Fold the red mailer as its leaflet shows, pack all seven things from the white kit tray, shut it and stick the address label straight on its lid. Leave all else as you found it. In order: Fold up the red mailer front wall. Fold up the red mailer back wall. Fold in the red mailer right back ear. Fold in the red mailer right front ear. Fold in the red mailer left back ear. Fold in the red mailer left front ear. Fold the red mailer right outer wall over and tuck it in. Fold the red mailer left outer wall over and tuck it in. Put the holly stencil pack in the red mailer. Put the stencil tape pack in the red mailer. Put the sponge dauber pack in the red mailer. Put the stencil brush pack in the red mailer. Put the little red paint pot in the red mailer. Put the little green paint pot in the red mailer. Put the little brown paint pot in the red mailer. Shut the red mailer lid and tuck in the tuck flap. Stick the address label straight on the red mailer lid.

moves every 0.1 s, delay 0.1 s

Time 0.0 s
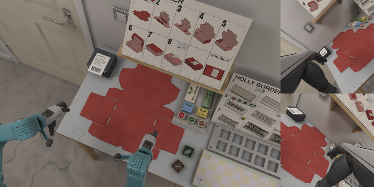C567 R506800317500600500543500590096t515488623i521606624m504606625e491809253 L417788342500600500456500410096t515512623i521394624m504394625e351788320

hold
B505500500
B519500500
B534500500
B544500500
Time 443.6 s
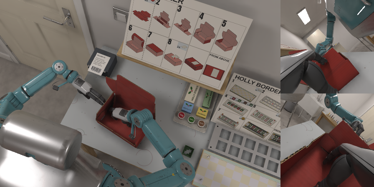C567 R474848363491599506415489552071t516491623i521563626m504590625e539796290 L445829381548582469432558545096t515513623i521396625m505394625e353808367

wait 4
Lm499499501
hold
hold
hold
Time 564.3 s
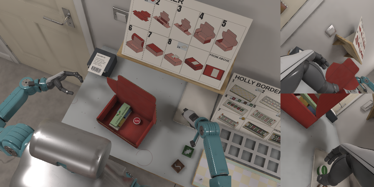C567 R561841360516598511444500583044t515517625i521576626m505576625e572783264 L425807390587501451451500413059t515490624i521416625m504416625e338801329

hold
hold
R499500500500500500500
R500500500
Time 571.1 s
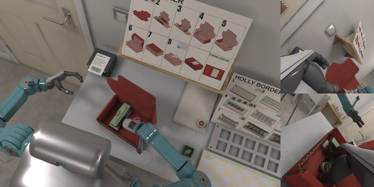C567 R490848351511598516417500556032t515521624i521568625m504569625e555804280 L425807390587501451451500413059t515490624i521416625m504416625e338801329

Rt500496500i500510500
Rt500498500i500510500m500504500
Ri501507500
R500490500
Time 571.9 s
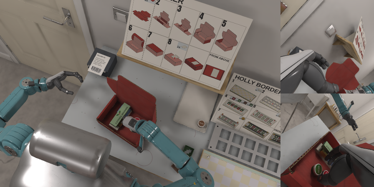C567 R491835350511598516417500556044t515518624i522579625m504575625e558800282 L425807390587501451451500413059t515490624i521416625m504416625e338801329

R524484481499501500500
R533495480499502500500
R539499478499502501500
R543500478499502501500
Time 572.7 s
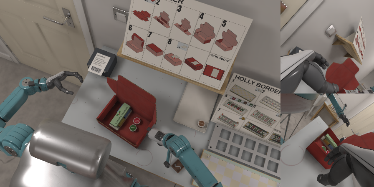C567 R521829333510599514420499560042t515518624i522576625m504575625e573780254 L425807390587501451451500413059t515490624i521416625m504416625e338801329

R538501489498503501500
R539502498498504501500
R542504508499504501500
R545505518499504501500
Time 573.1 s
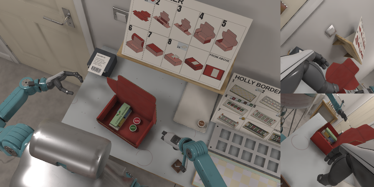C567 R538830330509599511423500563042t515518624i522576625m504575625e575769244 L425807390587501451451500413059t515490624i521416625m504416625e338801329

R545507524498504501500
R544508528498504501500
R542508529498504501500e500515527
R538510529
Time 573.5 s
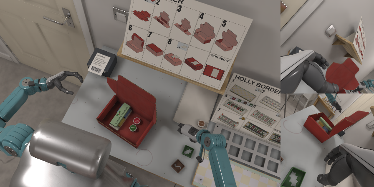C567 R557833340507599509426500568042t515518624i522576625m504575625e575774250 L425807390587501451451500413059t515490624i521416625m504416625e338801329

R534513529
R530517529500501499500
R527522529
R520520523
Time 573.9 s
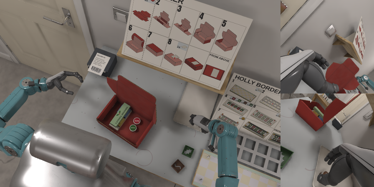C567 R570839352507599508428500569042t515518624i522576625m504575625e574780264 L425807390587501451451500413059t515490624i521416625m504416625e338801329

R509511512
hold
hold
hold
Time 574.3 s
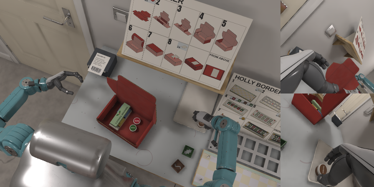C567 R574843357507599508428500569042t515518624i522576625m504575625e571784272 L425807390587501451451500413059t515490624i521416625m504416625e338801329

R502506501
R502511502
R502511502
R501508502
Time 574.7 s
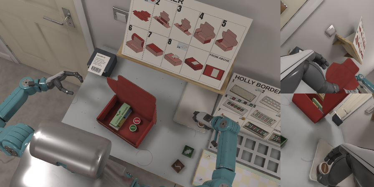C567 R575846357508599508428500569042t515518624i522576625m504575625e571785273 L425807390587501451451500413059t515490624i521416625m504416625e338801329

hold
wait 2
Rt500503500i500498500m500498500
Rt500505500i500496500m500496500
Ri500496500
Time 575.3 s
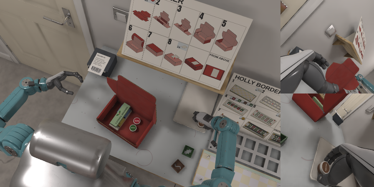C567 R575847358508599508428501569042t515518624i522576625m504574625e570786273 L425807390587501451451500413059t515490624i521416625m504416625e338801329

Rt500505500i500496500m500496500
Rt500504500i500496500m500496500
Rt500504500i500496500m500496500
Rt500505500i500496501m500496501
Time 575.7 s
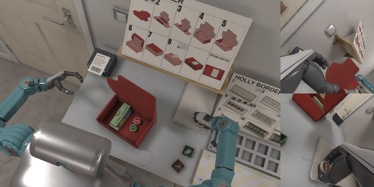C567 R575847358508599508428500569031t515523625i522571625m504569625e570786274 L425807390587501451451500413059t515490624i521416625m504416625e338801329

Rt500500499i500501500m500499500
Rt500506498i499497499
Rt501512497i499493498m500498499
Rt501517496i499490497m500496498
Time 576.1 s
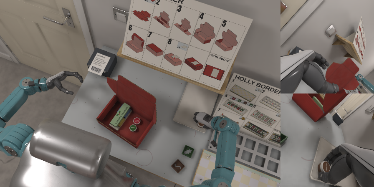C567 R575847358508599508428500569029t515525624i521569625m504568625e570786273 L425807390587501451451500413059t515490624i521416625m504416625e338801329

Rt501515497m500495498
Ri500490498
Ri500490498
hold
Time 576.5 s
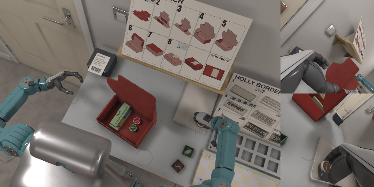C567 R575847358508599508428500569026t515527624i521569625m504568625e570786273 L425807390587501451451500413059t515490624i521416625m504416625e338801329

hold
R500496500
R500490500
R497479497
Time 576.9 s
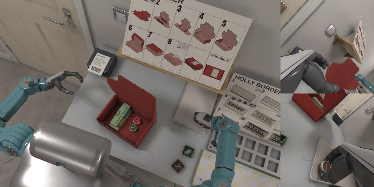C567 R575846358508599508428500569026t515527624i522569625m504567625e570786273 L425807390587501451451500413059t515490624i521416625m504416625e338801329

R492471492500499500500
R480472484500498500500e509484477
R468478478500497501500
R459484473500497501500
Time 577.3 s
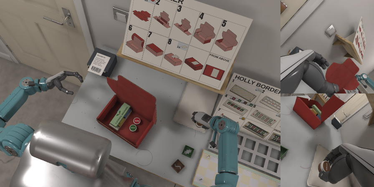C567 R569835353508599508427501568026t515527624i522569625m504567625e573781267 L425807390587501451451500413059t515490624i521416625m504416625e338801329

R456487472500497501500
R456490472500497501500
R458492473500497500500
R459493473499497500500
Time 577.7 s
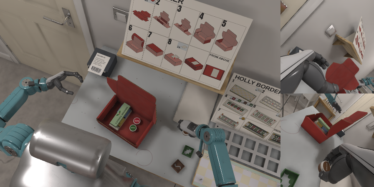C567 R551830341508599509424500565026t515527624i522569625m504567625e575775255 L425807390587501451451500413059t515490624i521416625m504416625e338801329

R459494473499497501500
R458495479500496501500
R458497486500496501500
R458499494500497501500
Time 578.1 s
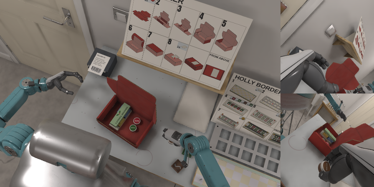C567 R534827331508599509421501561026t515527624i522569625m504567625e575772248 L425807390587501451451500413059t515490624i521416625m504416625e338801329

R457500500500497500500
R454500506500497500500
R453500510500498501500e492526535
R453499514500498501500
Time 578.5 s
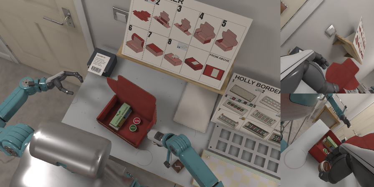C567 R515827332507599509418500558026t515527624i522569625m504567625e574779255 L425807390587501451451500413059t515490624i521416625m504416625e338801329

R454500516500498500500
R453503520
R453507523
R461513519
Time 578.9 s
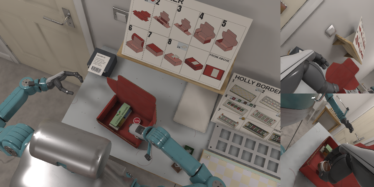C567 R495828339507599509417501556026t515527624i522569625m504567625e567791274 L425807390587501451451500413059t515490624i521416625m504416625e338801329

R474519513
R488532506
R497541501
R501535499
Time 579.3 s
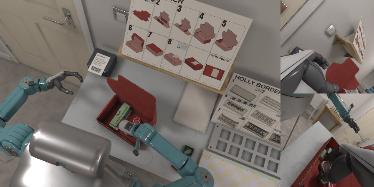C567 R486839344507599508417501556026t515527624i522569625m504567625e558800283 L425807390587501451451500413059t515490624i521416625m504416625e338801329

R502521499
R501511500
R500507500
hold
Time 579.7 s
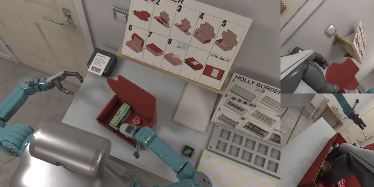C567 R486847344507599509417500556026t515527624i522569625m504567625e556803279 L425807390587501451451500413059t515490624i521416625m504416625e338801329

hold
R501502500t501511497i499493498m500496499
Rt500504500i500498500m500499500
Rt500499500i500501500m500501500
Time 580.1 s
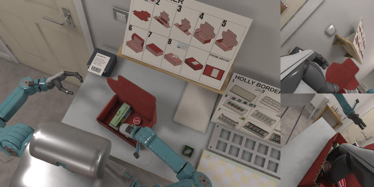C567 R486848344506599509417500556026t515526624i521568625m504567625e556803279 L425807390587501451451500413059t515490624i521416625m504416625e338801329

Rt500499500i500502500m500502500
Rt500499500i500502500m500502500
Rt500498500i500502500m500503500
Rt500496500i500504500m500503500
Rt500497500i500504500
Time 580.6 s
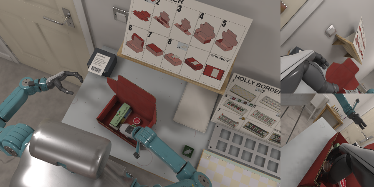C567 R486848344506599509417500556031t515524624i521570625m504570625e556803279 L425807390587501451451500413059t515490624i521416625m504416625e338801329

Ri500504500
hold
R500498500
R500489500
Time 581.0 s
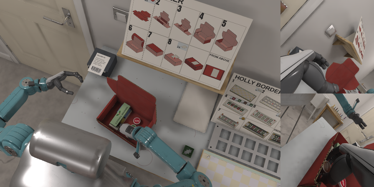C567 R486848344507599509417500556036t515521624i521574625m504572625e556803279 L425807390587501451451500413059t515490624i521416625m504416625e338801329

R500478500i500499500
R500470501t500499500m500501500
R501469501
R501479501
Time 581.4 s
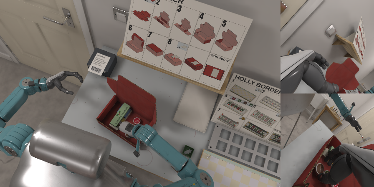C567 R486838344507599509417500556037t515521624i521574625m504572625e557801281 L425807390587501451451500413059t515490624i521416625m504416625e338801329

hold
hold
hold
R497496505499500501500t501506500i500496501m500495501 L512502519499501500500t500494500i500505500m500505500
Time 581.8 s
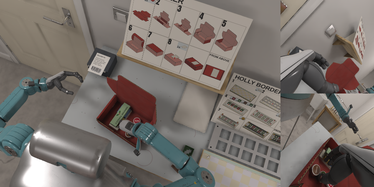C567 R486835344507599509417500556037t515521624i521574625m504573625e558799283 L425807390587501451451500413059t515490624i521416625m504416625e338801329

R494492511497500502500t501512500i500490501m500490501 L523505538499501501500
R493491514496500502500t500512500i500488500m500488500 L529506545499502501500i500505500m500505500
R493491514497500502500t500503500i500495500m500498500 L530506539498502501500t501500500i500501500m500501500
R493493512497500502500t501511497i499492497m500496498 L529505532498501502500t501491499i500506499m500503499
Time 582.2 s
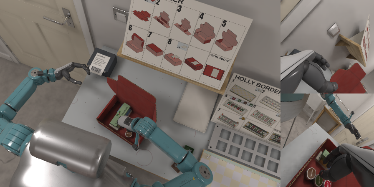C567 R484832348504600505417501556017t515531625i521563626m504563626e557799288 L434809404586500449449499414049t515485624i521421625m504421625e347804342

R493496512497500502500t500501500i500497500m500497500 L529505527498501502500t500499500i500502500m500502500
R492498514497500502500t500503500i500496500m500495500 L528505522t500494500i500504500m500503500
R492500515496500503500t500504499i500497500m500498500 L528505517499501501500t500485497i500510499m500507499
R492501515496500503500t502522492i499486495m501493497 L527504512498501502500t500501500i501500500m500501500
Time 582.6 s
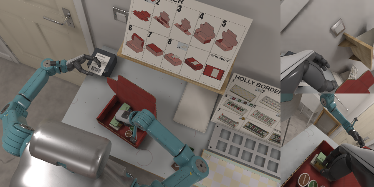C567 R481830354501600500417501556010t516535624i521559625m504559625e553798294 L446811415585500447447496415041t516480624i521425625m504423625e360806354

R492501516496500502500t500501500i500498500m500499500 L526503508498501502500i500497500
R492502516497500502500t501507498i500495498m500496499 L524503503498501502500i500494501e515498511
R493503515497500503500t499491503i500504502m500503502 L523504499499501501500
R495503514496500503500i500504501m500502501 L522503494499501501500
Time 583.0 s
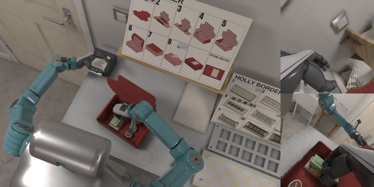C567 R477831360498600494417501556000t516543622i521554624m504556624e549798301 L457812418583500445445492417042t515482624i521424625m504424625e369806360

R496504512496500502500 L522502489
R496508510497500502500t500497501 L524502482
R498512508497500502500 L524501478
R499509504 L515500484
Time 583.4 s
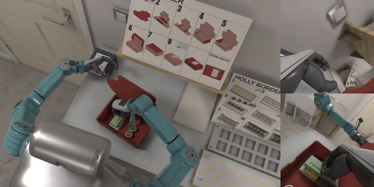C567 R475834365494599489417502556008t515535624i521558625m504558625e545798305 L467813412583501444444491417043t515482624i521424626m504424625e373808360

R500504502 L505500494
hold
Rm500502501 L500500501
hold
Rm500503502
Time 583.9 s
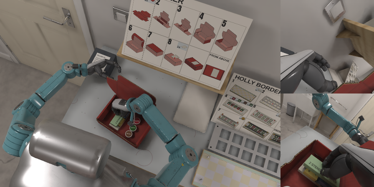C567 R475835366493599488417501556007t515535624i521558625m504557624e543799305 L469813409583501444444491417043t515482624i521424626m504424625e373809358

hold
R501504499m500504502
R501506499m499504502
R501509498
R501510498m499505503
L496500497
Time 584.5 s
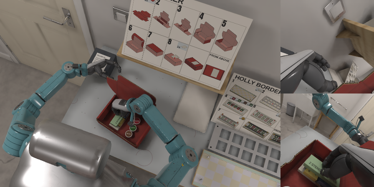C567 R475835366493599489417501556007t515535624i521558625m504556624e543799305 L469813409583501444444491417043t515482624i521424626m504424625e373809358

R501510498m500506503 L492500494
Rm500506504 L490500492
Rm500507504 L491500490e486499495
Rt501500500 L493499488t499501500
